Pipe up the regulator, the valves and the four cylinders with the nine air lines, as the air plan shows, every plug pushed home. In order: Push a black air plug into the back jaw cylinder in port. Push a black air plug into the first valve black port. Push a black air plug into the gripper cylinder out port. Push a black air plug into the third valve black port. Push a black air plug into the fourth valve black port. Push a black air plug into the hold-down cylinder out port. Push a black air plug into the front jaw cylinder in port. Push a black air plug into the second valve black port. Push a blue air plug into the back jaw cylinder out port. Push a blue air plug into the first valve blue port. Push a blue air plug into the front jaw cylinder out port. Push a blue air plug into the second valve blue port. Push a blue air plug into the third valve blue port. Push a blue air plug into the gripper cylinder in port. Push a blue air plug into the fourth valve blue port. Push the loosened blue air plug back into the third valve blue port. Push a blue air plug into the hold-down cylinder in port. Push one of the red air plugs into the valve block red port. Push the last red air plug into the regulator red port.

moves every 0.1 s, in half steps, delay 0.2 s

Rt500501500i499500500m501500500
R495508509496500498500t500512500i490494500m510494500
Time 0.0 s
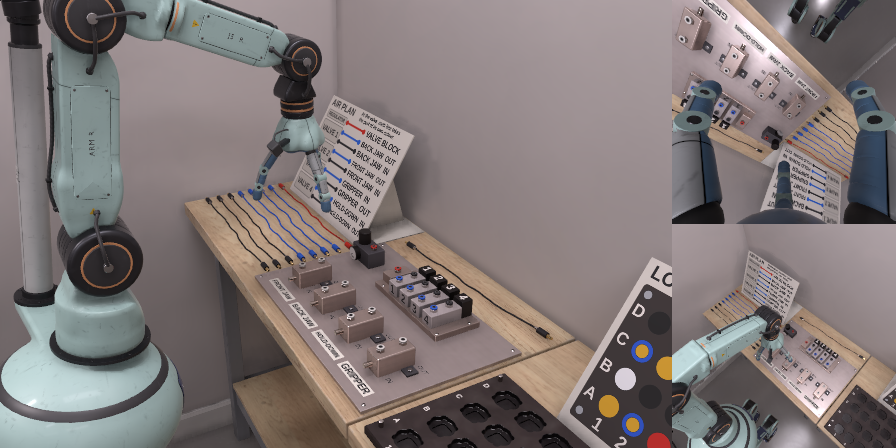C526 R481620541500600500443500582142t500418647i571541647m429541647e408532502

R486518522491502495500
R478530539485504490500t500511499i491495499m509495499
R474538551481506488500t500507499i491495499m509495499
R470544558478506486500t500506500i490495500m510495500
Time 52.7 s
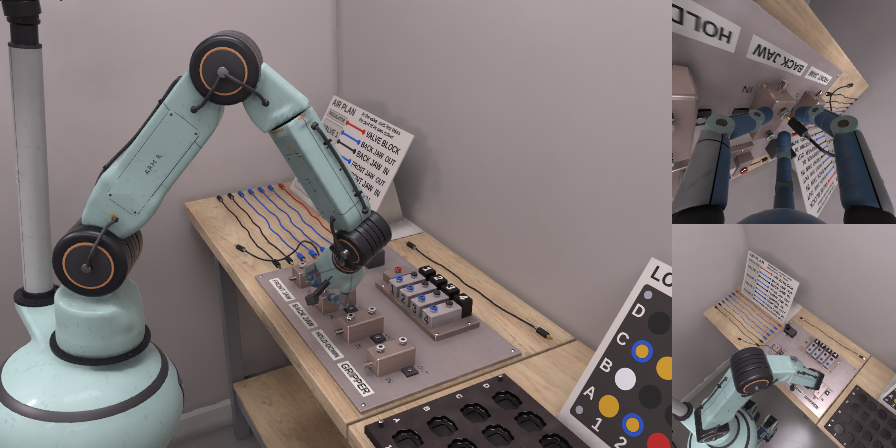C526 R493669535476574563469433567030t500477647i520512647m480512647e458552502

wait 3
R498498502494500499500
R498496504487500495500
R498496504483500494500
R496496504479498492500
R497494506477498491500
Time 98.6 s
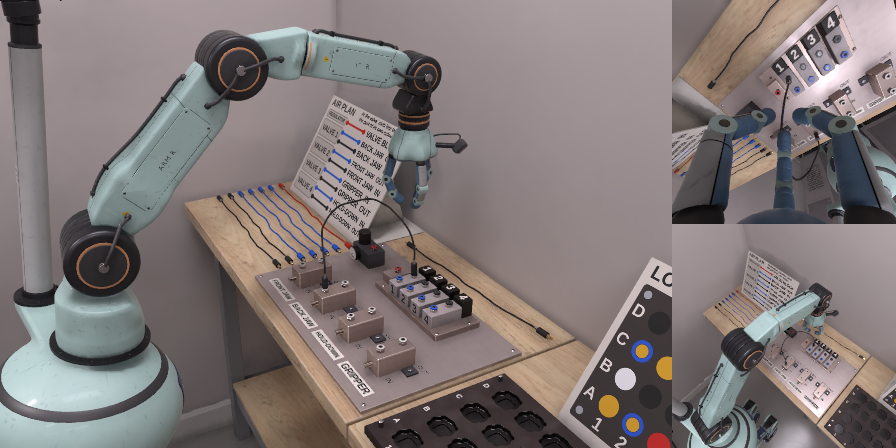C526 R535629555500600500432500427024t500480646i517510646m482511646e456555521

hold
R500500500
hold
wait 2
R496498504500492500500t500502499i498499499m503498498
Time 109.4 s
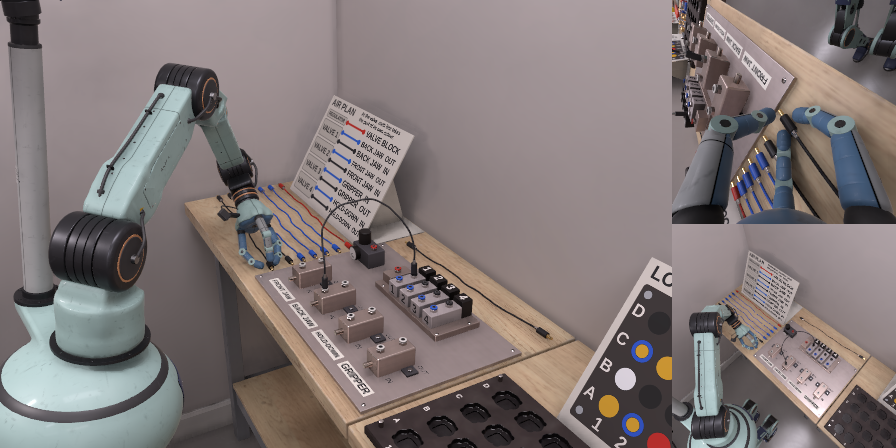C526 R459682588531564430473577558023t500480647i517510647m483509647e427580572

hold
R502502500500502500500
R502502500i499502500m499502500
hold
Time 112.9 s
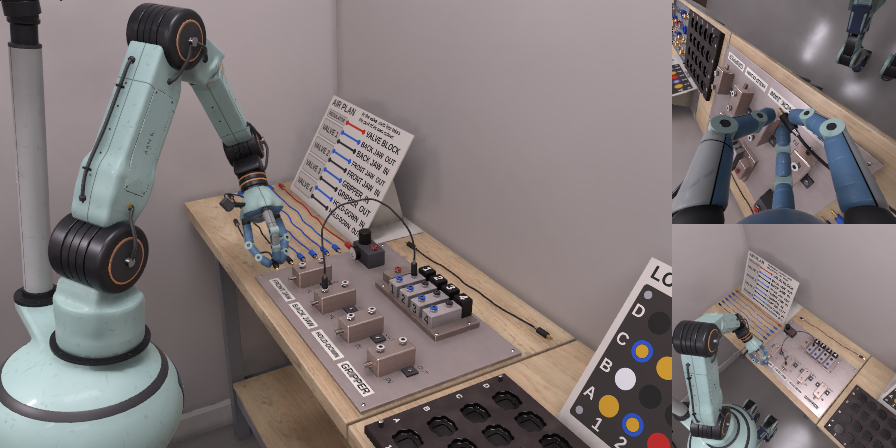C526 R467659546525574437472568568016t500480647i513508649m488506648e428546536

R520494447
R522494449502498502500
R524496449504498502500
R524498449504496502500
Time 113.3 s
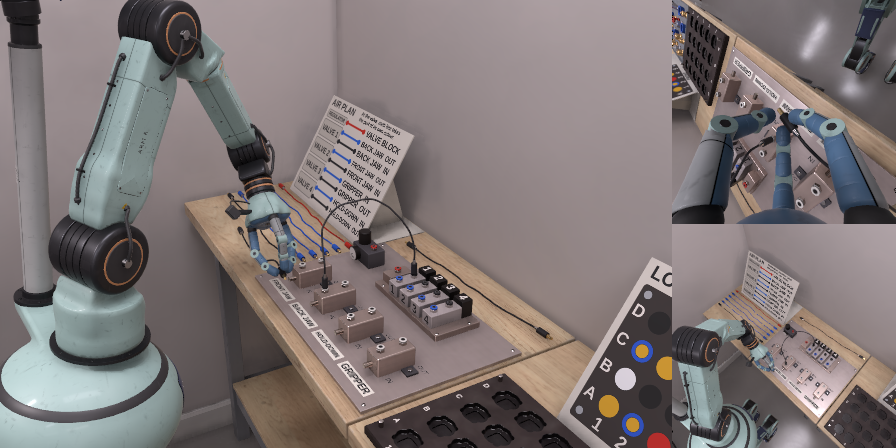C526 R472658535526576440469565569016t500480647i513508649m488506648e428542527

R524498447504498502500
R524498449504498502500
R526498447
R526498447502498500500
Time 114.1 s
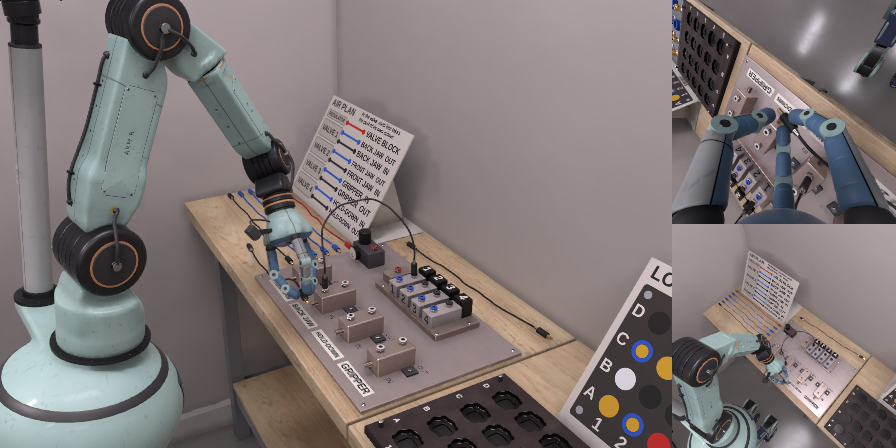C526 R484658511525580446465559573016t500480647i513508649m488506648e426537515

R524500447504500502500
R522500449504500502500
R518500460
R513500472502500500500
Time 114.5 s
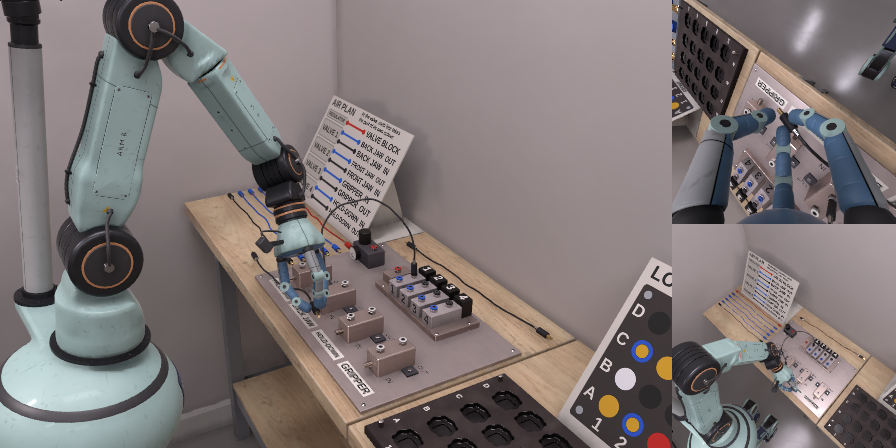C526 R489658499523583449465556575016t500480647i513508649m488506648e426537511

R507500487
hold
hold
hold
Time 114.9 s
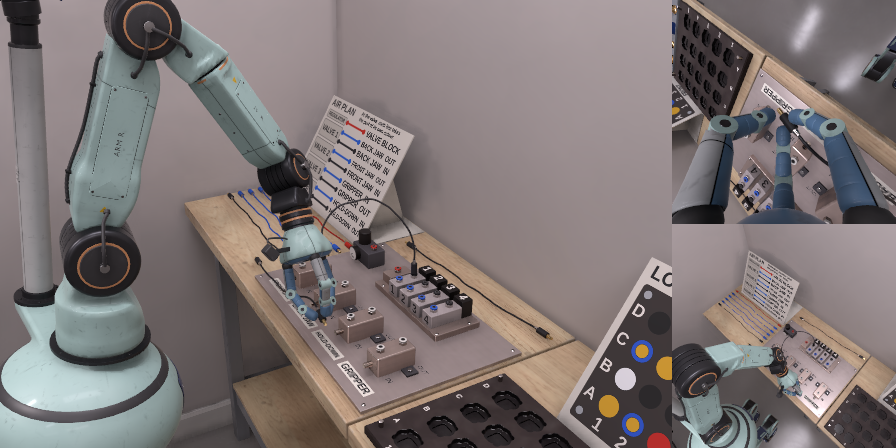C526 R490658497524583450465556575016t500480647i513508649m488506648e426536510

hold
hold
hold
hold
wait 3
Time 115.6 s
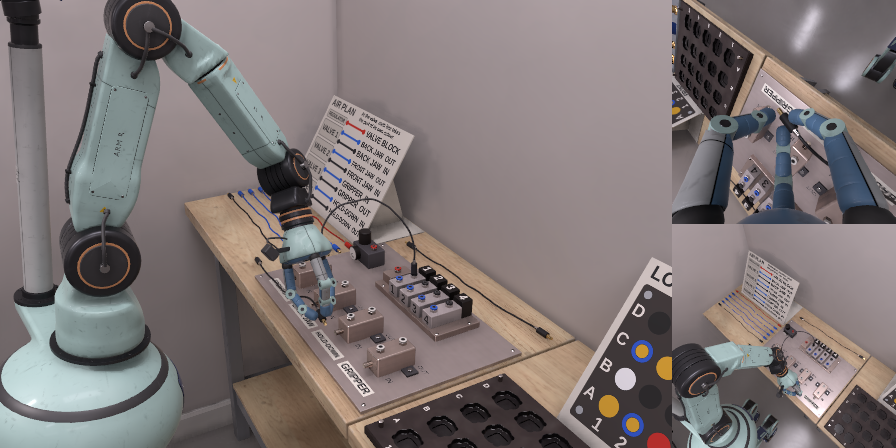C526 R490658497524583450465556575016t500480647i513508649m488506648e426536510

hold
hold
hold
hold
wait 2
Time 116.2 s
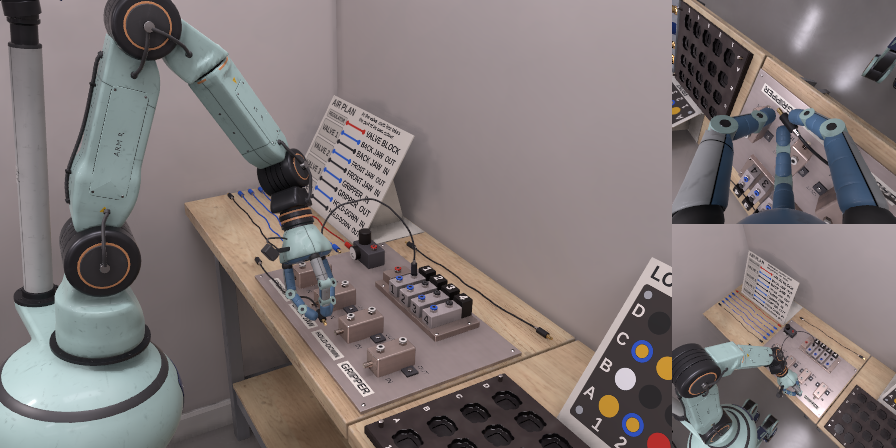C526 R490658497524583450465556575016t500480647i513508649m488506648e426536510

R497494490500502500500
R494490481500504500500
R493484471500506500500
R494480466500508500500
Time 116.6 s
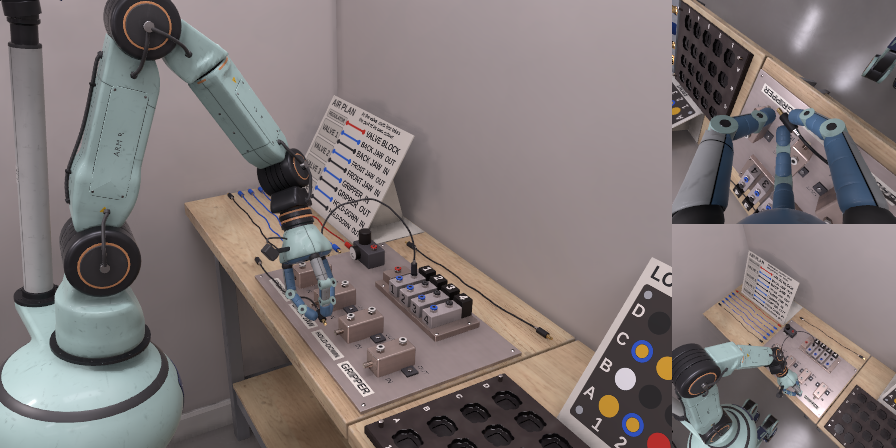C526 R489657495523583449466556576016t500480647i512508648m488506648e425536509

R498482462500508500500
R499486460500508500500
R503488457500508500500
R505488457500506502500
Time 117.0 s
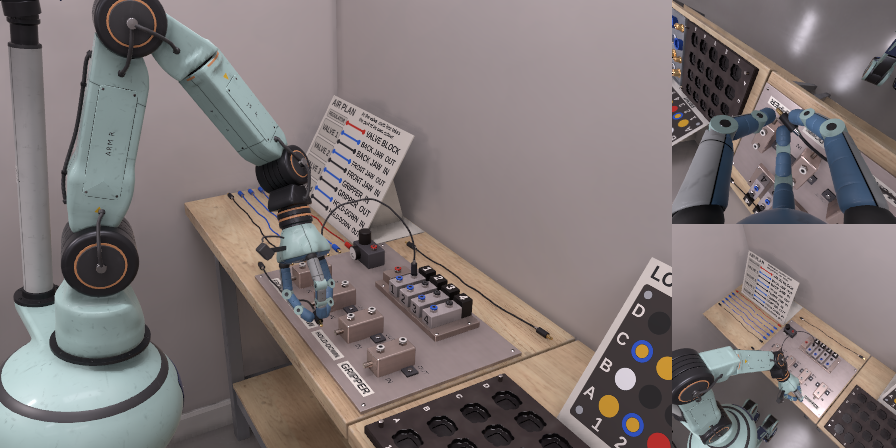C526 R488653488520583449470555578016t500480647i512508648m488506648e421535506

R509490459500504502500
R513492458502504500500
R515494458502504500500
R516496460502504500500
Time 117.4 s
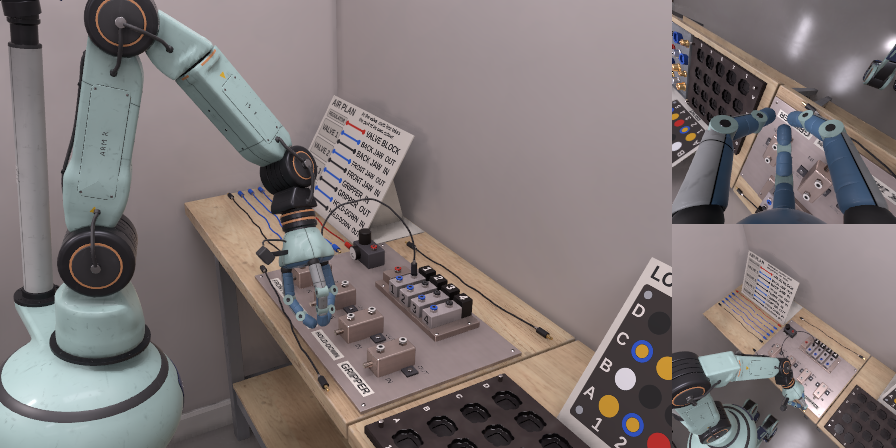C526 R490651478517584449473554580012t500480647i509507647m491506647e421534505

R513498470502504500500
R510498481
R505498491
hold
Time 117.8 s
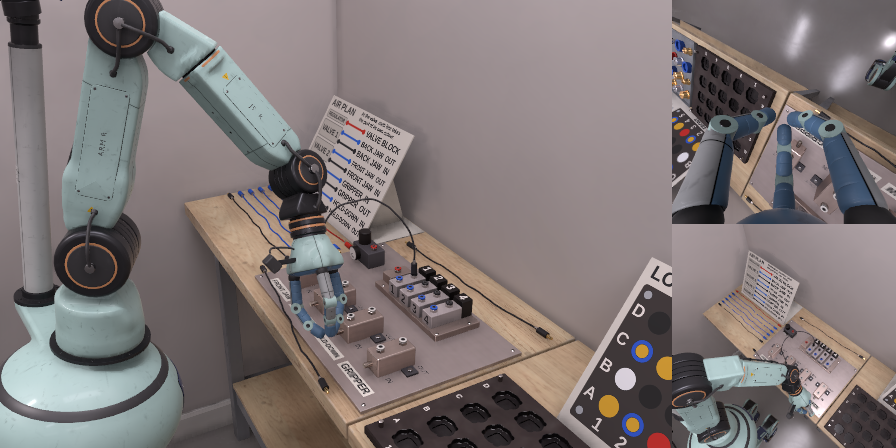C526 R493650471516585450475553581012t500480647i509507647m491506647e422535504

hold
R500500500
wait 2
R495508507498502496500i508502499m492504500
R487518513495502492500
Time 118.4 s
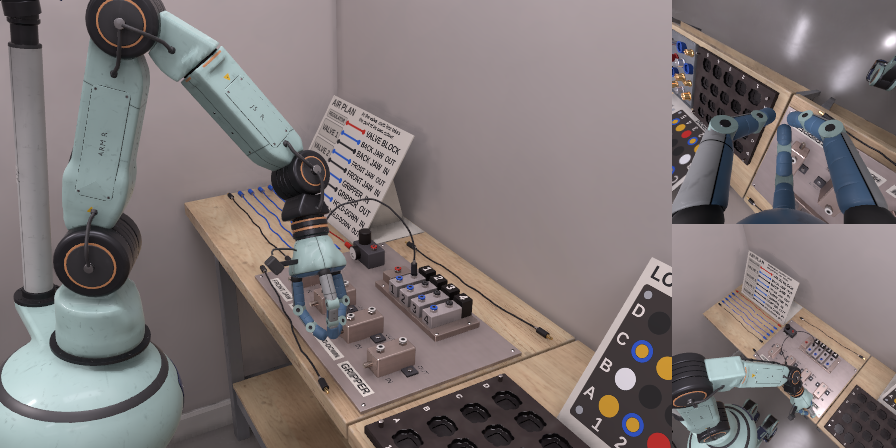C526 R493650471516585450475553581012t500480647i509507647m491506647e423535504

R480528522490502487500
R477534527488502483500
R477538527490504479500
R479544527490504479500
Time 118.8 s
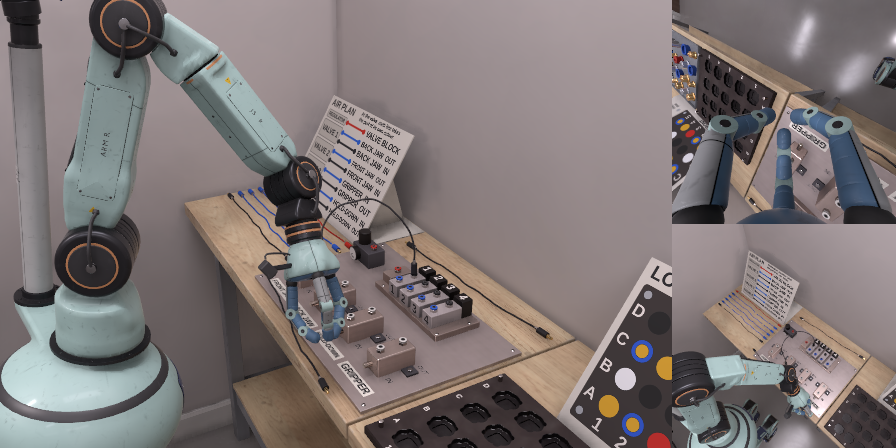C526 R490654474521581445480559579022t500480647i516509646m484509647e424535505

R484546522488504479500
R490548517488504479500
R497544512490504479500
R501526506
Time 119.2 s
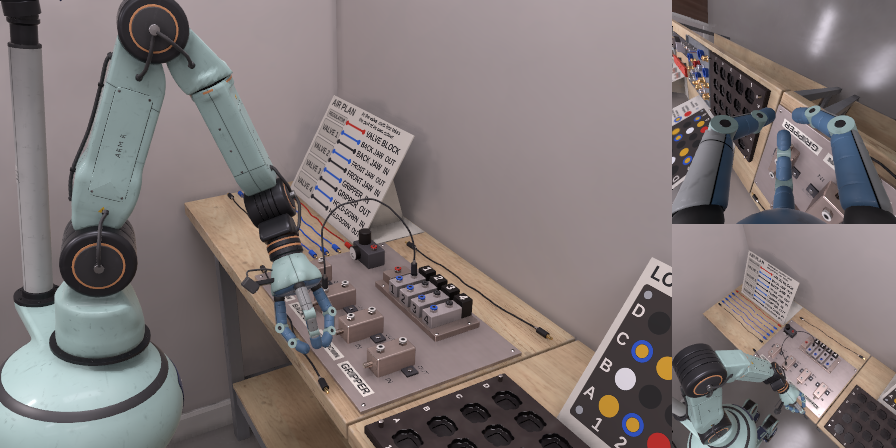C526 R487665479533570436493569572023t500480647i517509646m483510647e436540512

R500510502
R500500498500500498500
R500500500
hold
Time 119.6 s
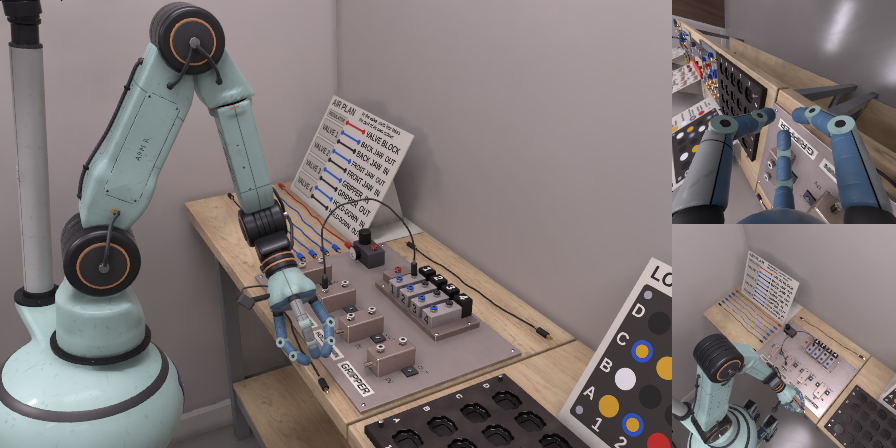C526 R487668480536567434498571571023t500480647i517509646m483510647e441543515

hold
R504504502
R509512507500502498500
R511520509497502494500
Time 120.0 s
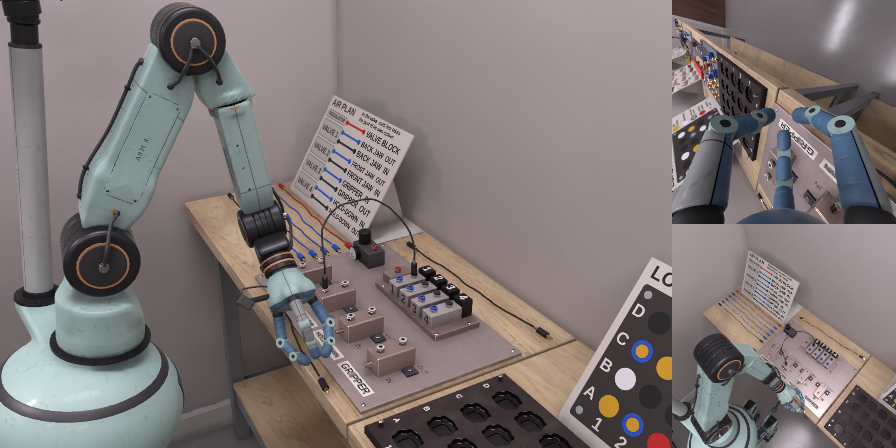C526 R487669480536566434498571570023t500480647i517509646m483510647e441544515

R511526507497502494500
R502530504498502496500
R494528499
R490520497
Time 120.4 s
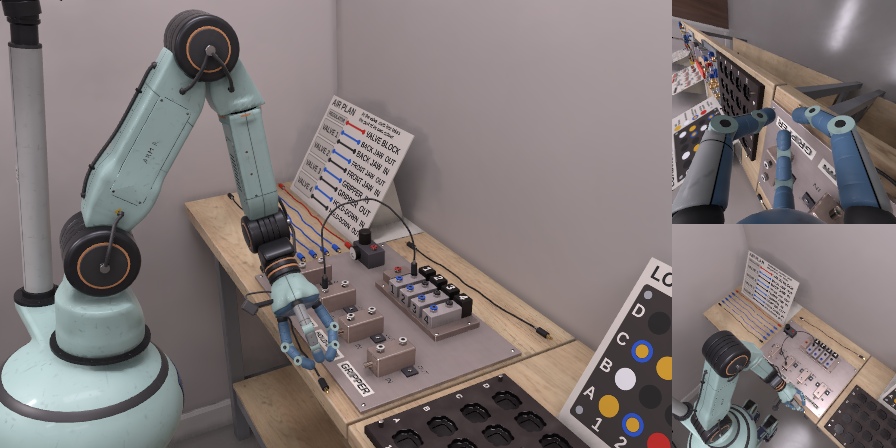C526 R489673482537564433502572569023t500480647i517509646m483510647e449549519

R489514495
hold
hold
hold
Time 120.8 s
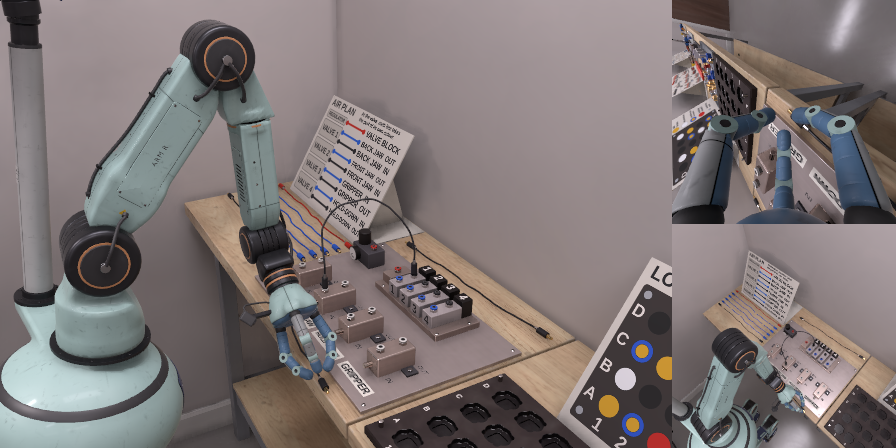C526 R487677481537563432502572569023t500480647i517509646m483510647e451552521

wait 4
R502504500
R502508500
R502510500
R504510502
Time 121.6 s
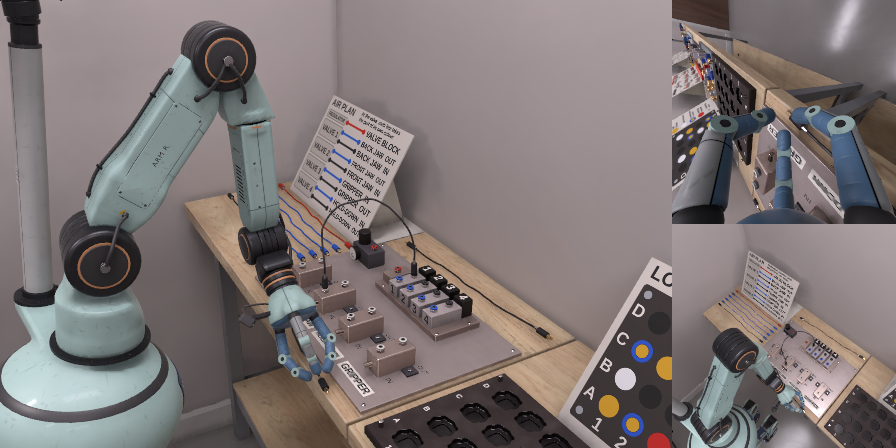C526 R487678481537564432502572569023t500480647i517509646m483510647e452552521

R504510502
R502510502
R502512500
R502512500
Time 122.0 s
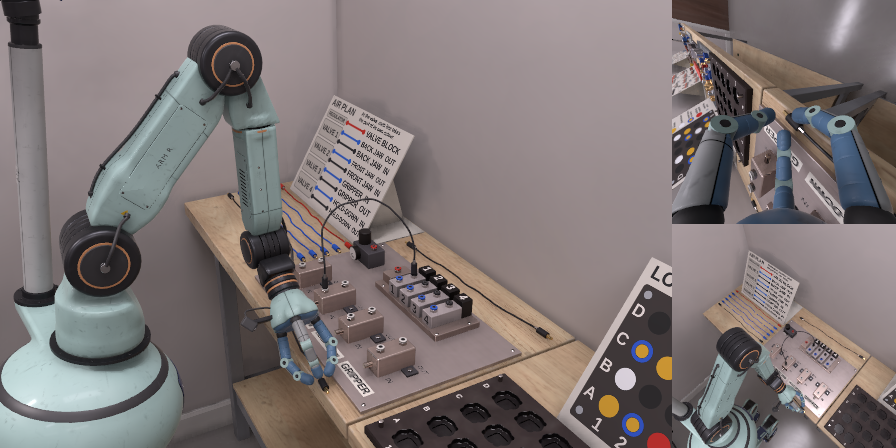C526 R488680481537563432502572569023t500480647i517509646m483510647e454554522

R502510500
R502506500
hold
hold
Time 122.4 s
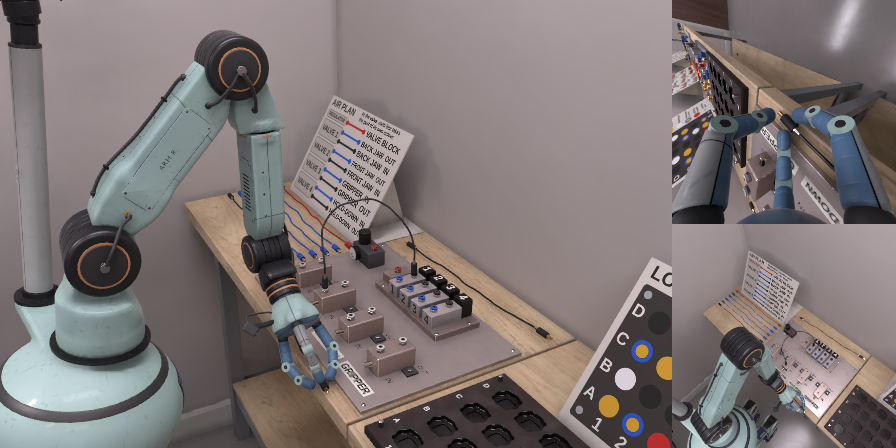C526 R488682481537563432502572569023t500480647i517509646m483510647e456556523

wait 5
R502502500
R502504498
R502504498
R502502498
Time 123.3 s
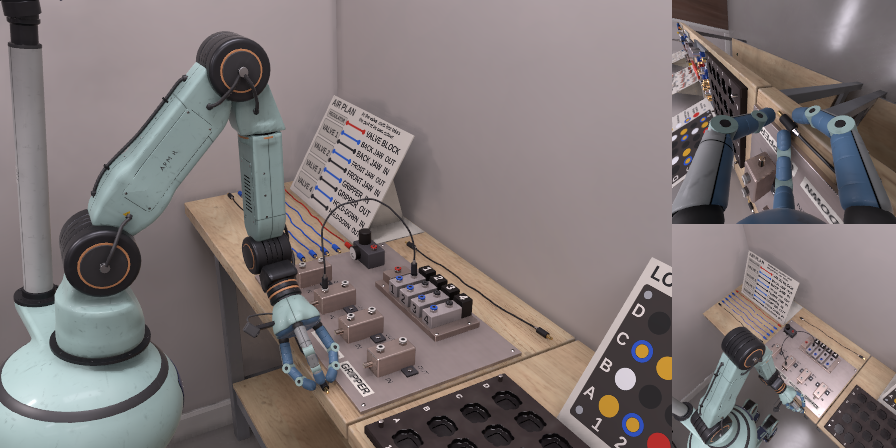C526 R489683481537564432502572569023t500480647i517509646m483510647e457557523

hold
hold
hold
Rm499502500
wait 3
Ri493496501m507496501
Rm507497501
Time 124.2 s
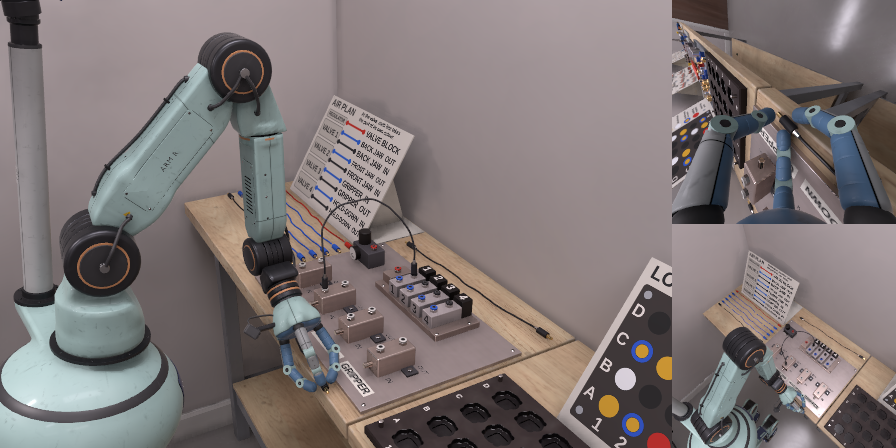C526 R489683480537564432502572569023t500480647i517509646m483509646e457557522

hold
Ri491496499
Ri490496498
Ri489497497
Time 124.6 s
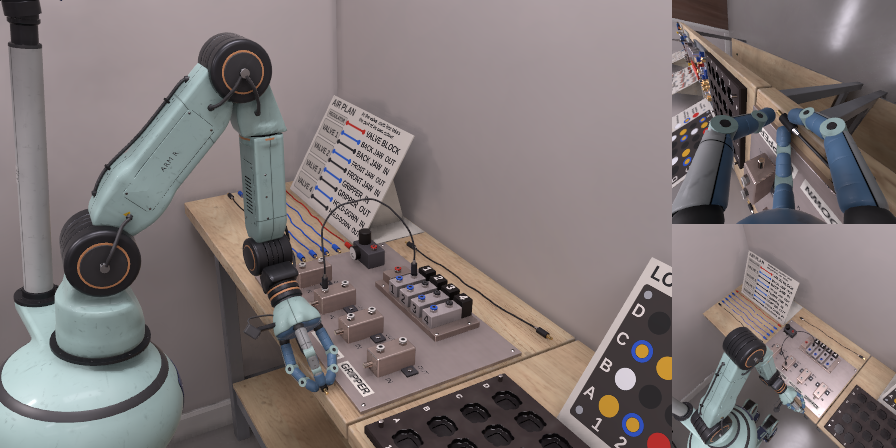C526 R489683480537564432502572569016t500480647i513506648m487507648e457557522

Ri486496494
Ri484496492m505499498
hold
Ri488499493
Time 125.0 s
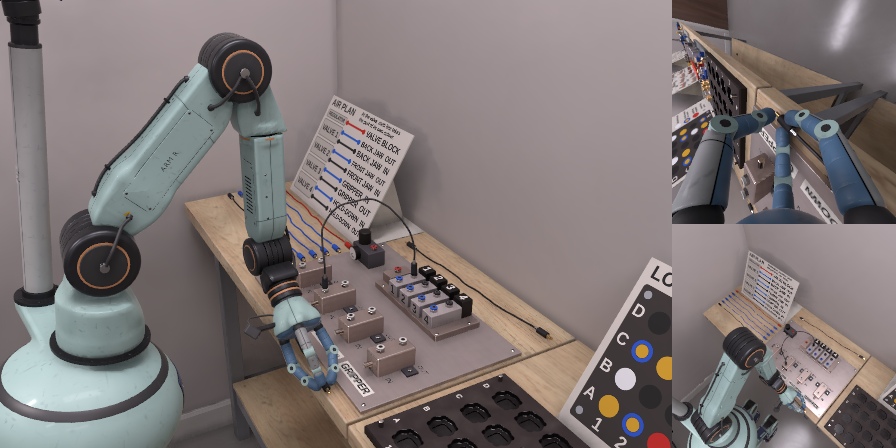C526 R489683480537564432502572569014t500480647i507503647m483507649e457557522

hold
hold
hold
R500496502
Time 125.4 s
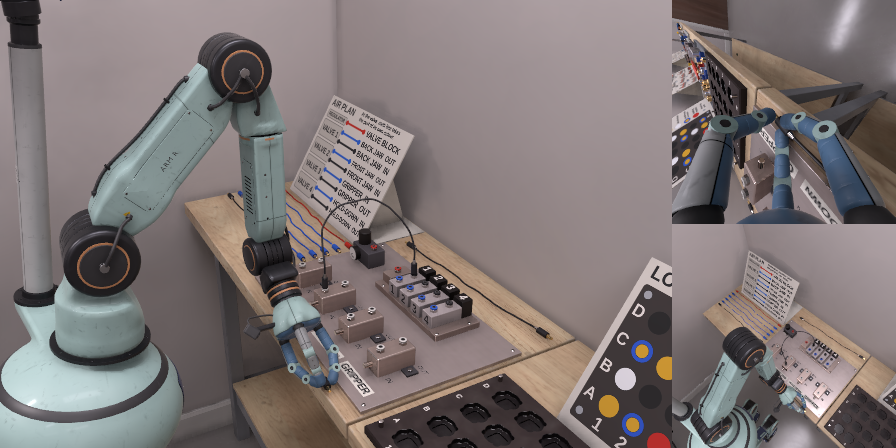C526 R489683480537563432502572569013t500480647i504501645m481507650e457557522

R500490504
R498486504
R498484504
R503482508498500504500
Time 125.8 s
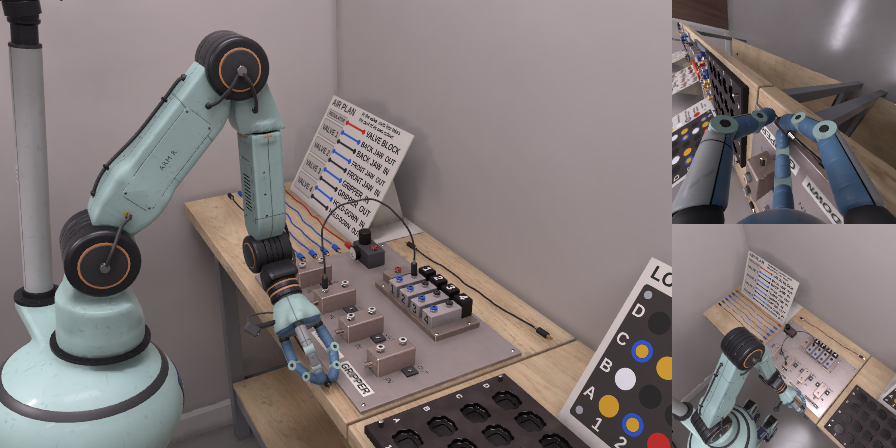C526 R489681481537564432502572569013t500480647i503501644m481509650e455555522

R505484509495500511500
R509488511495498513500
R514490515495498511500
R514492515497500510500
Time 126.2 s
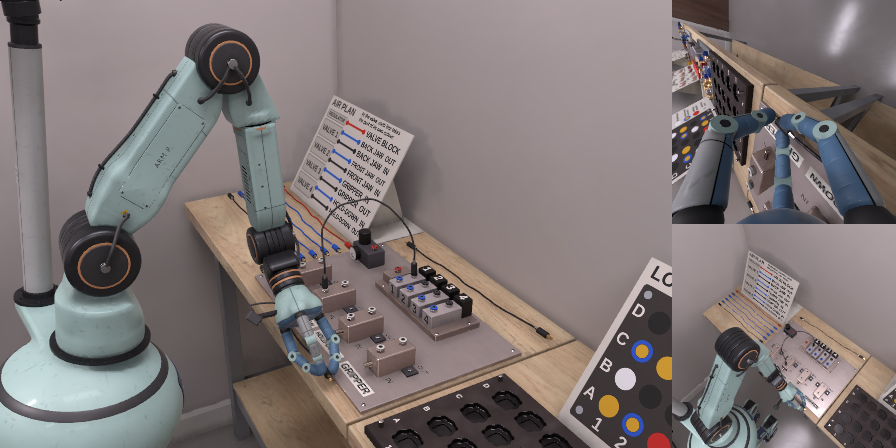C526 R490678483534564431497574567013t500480647i503501644m481509650e452552522

R514496515497500508500
R516498514497498506500
R513498513497498506500
R511498511499500506500
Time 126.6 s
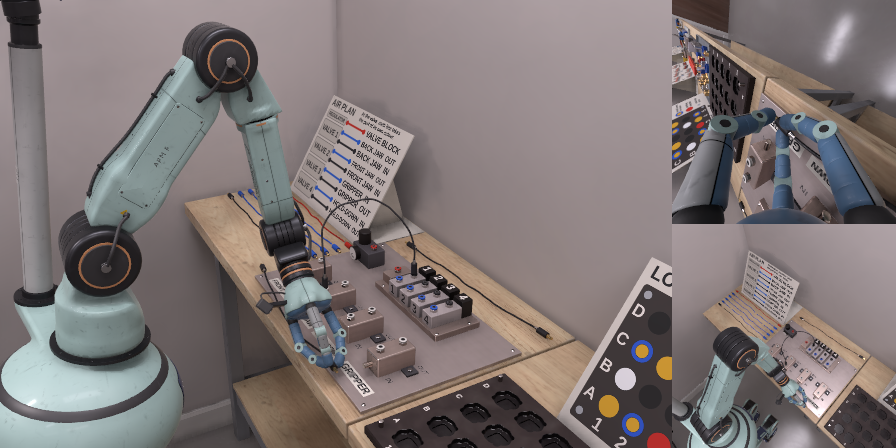C526 R493677486530564430491575565013t500480647i503501644m481509650e452553522

R507500507
R504500504
hold
hold
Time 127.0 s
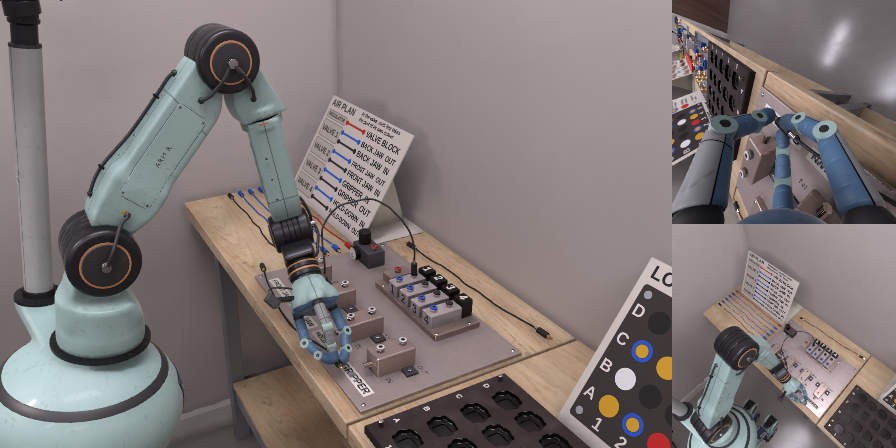C526 R494676488528565429490575565013t500480647i503501644m481509650e452553523

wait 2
R501486506498498504500
R501472512497494508500
R500460518495492511500
R500450520495492513500
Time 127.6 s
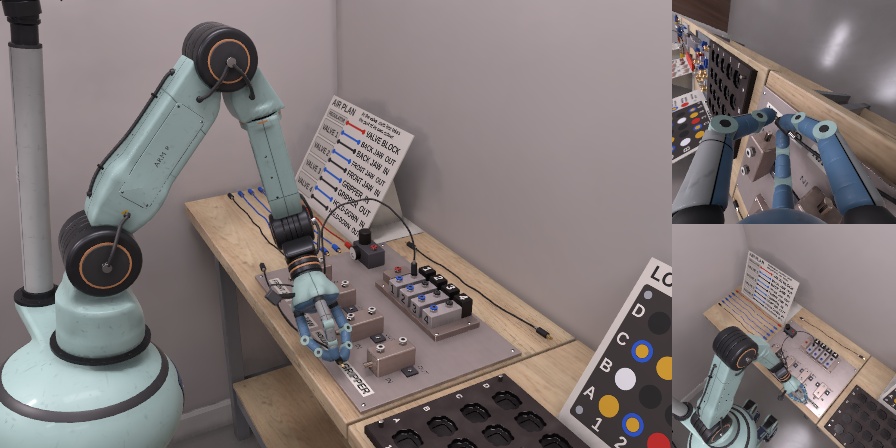C526 R494673489528565429486576564013t500480647i503501644m481509650e450551522

R498446522495494511500
R495446523497494506500
R492446521498496504500
R492446519500498502500
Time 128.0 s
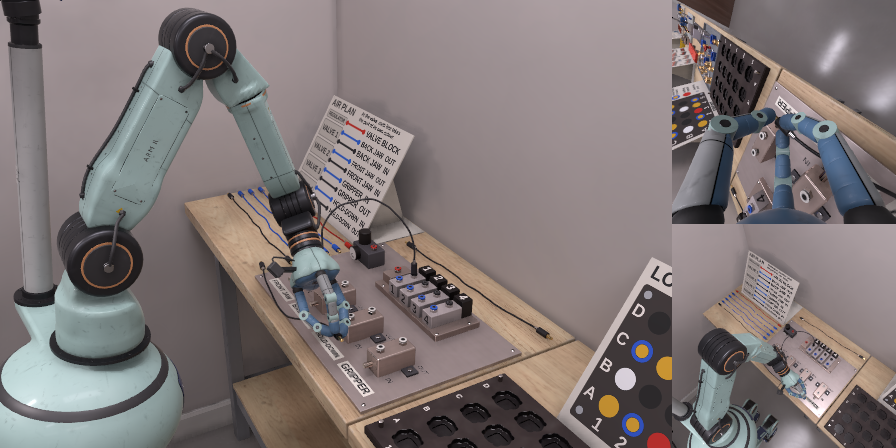C526 R494662494527565429478576561013t500480647i503501644m481509650e441545520

R492444519500498500500
R490444519498496500500
R488444519
R488446519500498500500
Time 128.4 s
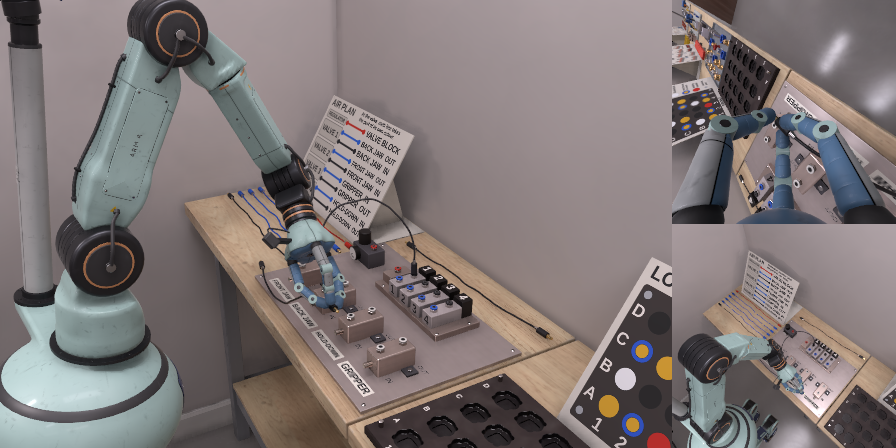C526 R492650498529565429475576560013t500480647i503501644m481509650e431539516

R486450522500498500500
R484450522500496500500
R485450524
R485450526500498500500
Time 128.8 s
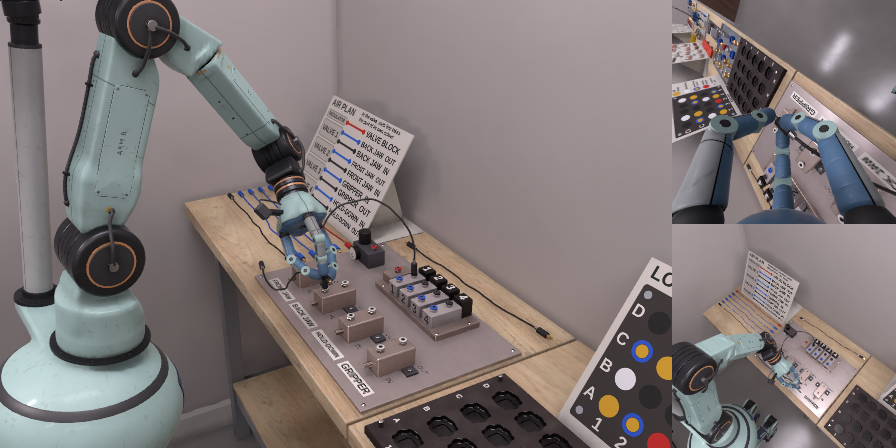C526 R489639503531565430474576559013t500480647i503501644m481509650e421535511

R485450526498496500500
R487452528
R485456530500498500500
R483454532500496500500
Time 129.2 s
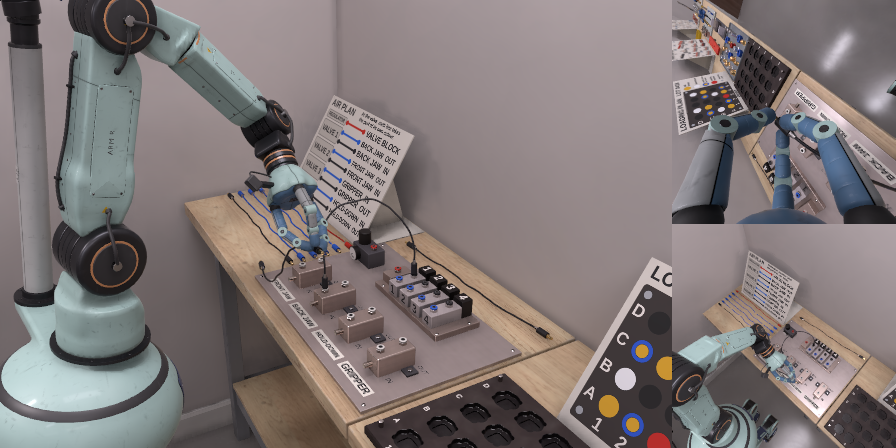C526 R486628508532564431473577558013t500480647i503501644m481509650e415533507

R484454534500496500500
R484454534
R486454534500498502500
R486456534500496502500
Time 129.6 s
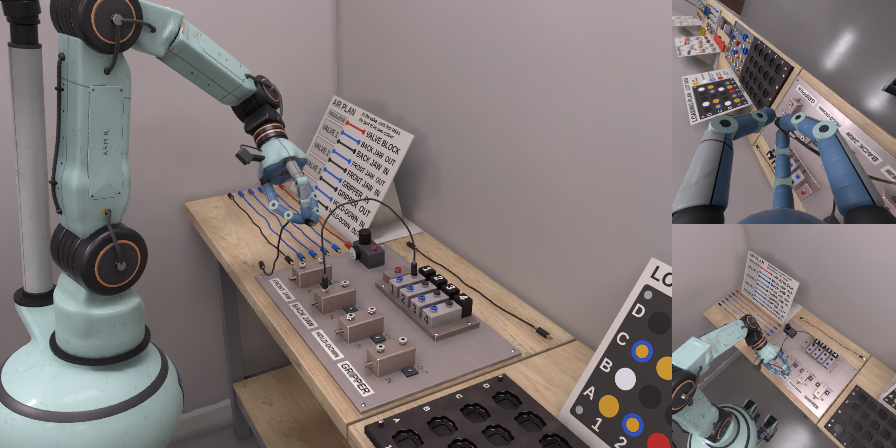C526 R482618516534564432471576558013t500480647i503501644m481509650e411532503

R484456536500496500500
R484458536
R482458538500496500500
R482460538
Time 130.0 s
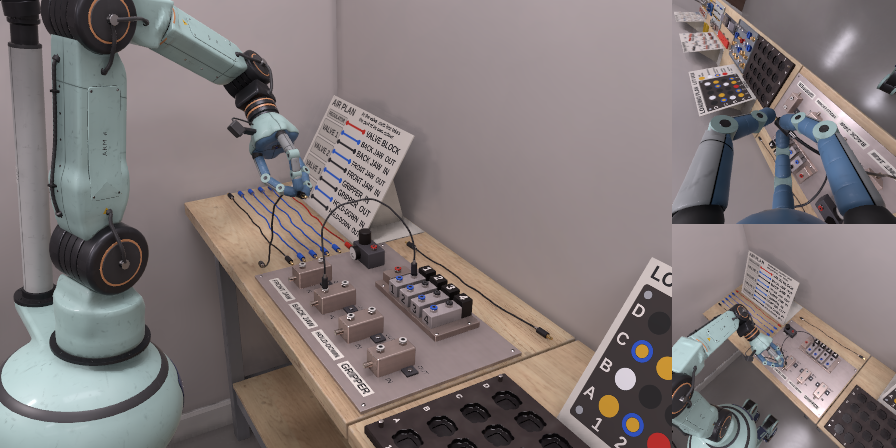C526 R478608524536565433470576557013t500480647i503501644m481509650e410532501

R484456536500496500500
R487454532
R490448519498498500500
R494446505498498500500
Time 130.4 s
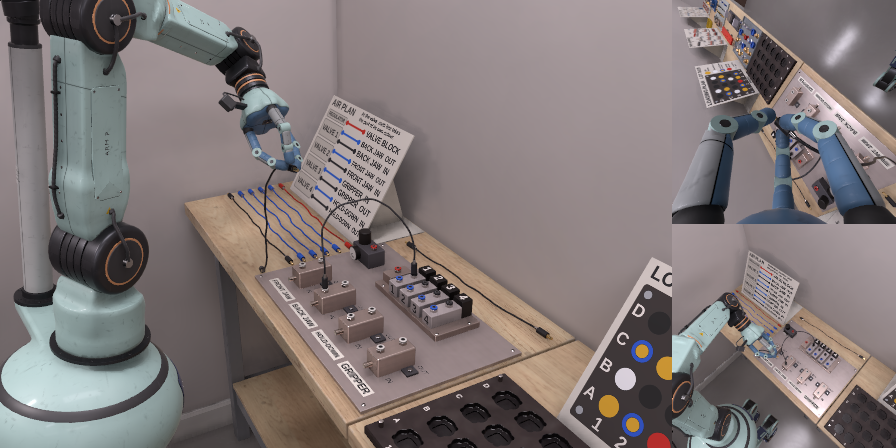C526 R475599531538565434468576557013t500480647i503501644m481509650e410532501

R500456496
R503470492
R503486494
hold
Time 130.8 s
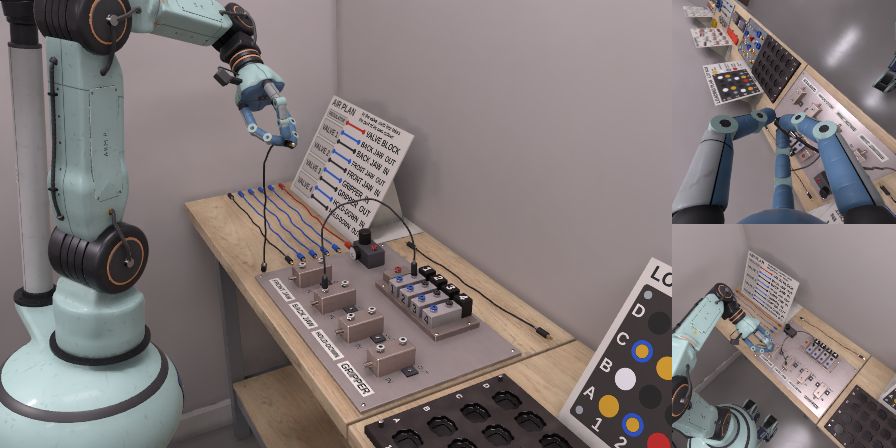C526 R475589531538565434467576556013t500480647i503501644m481509650e408532499

hold
hold
hold
hold
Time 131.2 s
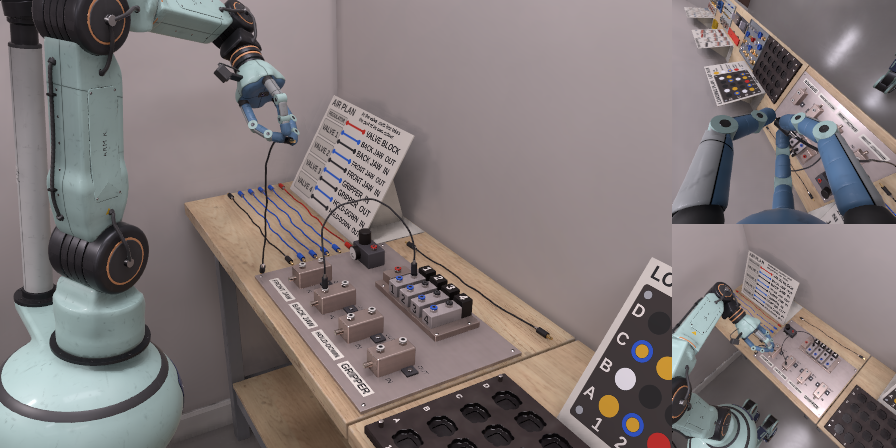C526 R475589531538564434467576556013t500480647i503501644m481509650e408532498

hold
hold
hold
hold
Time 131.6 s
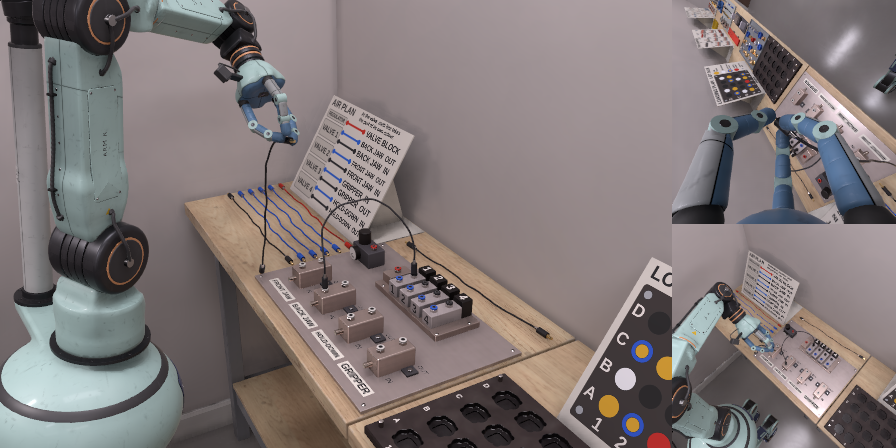C526 R475589531538564434467576556013t500480647i503501644m481509650e408532498

hold
hold
hold
hold
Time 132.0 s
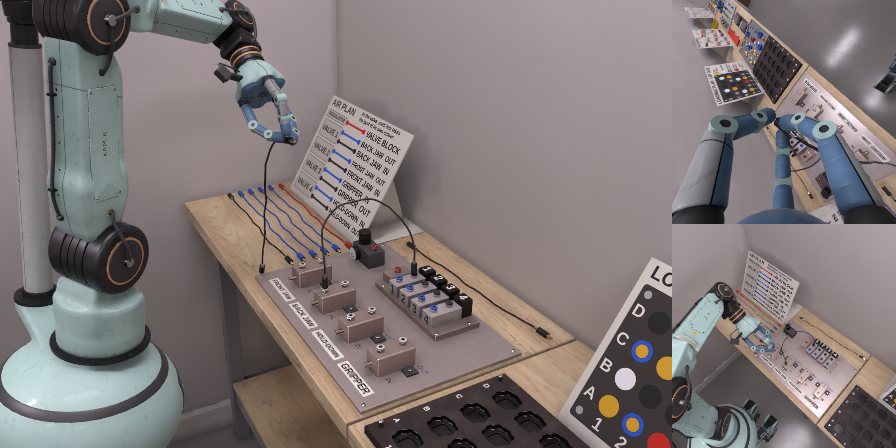C526 R475589531538564434467576556013t500480647i503501644m481509650e408532498

hold
hold
hold
hold
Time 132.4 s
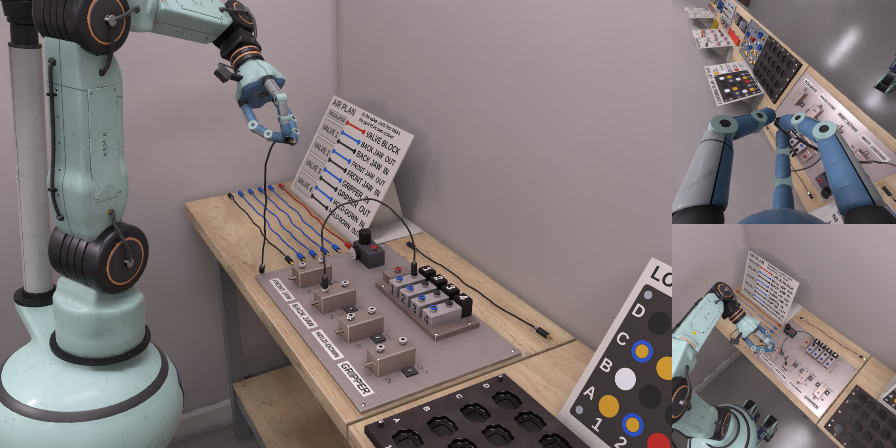C526 R475589531538564434467576556013t500480647i503501644m481509650e408532498

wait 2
R502496502
R502490504
R505484506
R505482506
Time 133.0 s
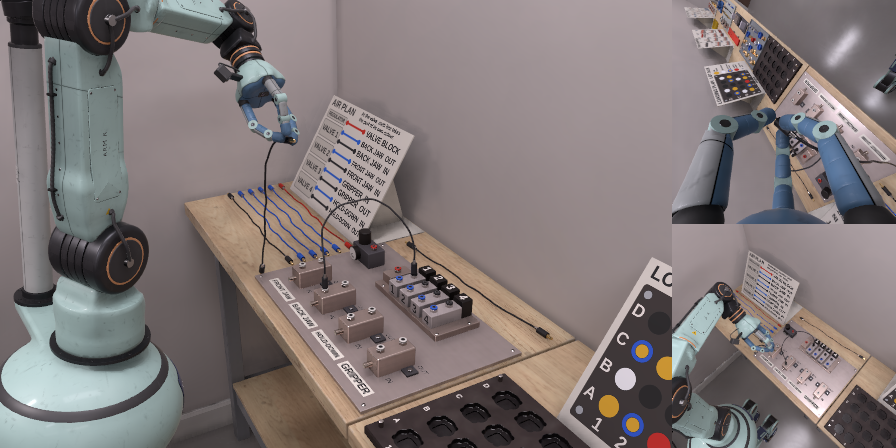C526 R475588531538564434467576556013t500480647i503501644m481509650e408532499

R508486497
R509494489
R510500483
R510502481
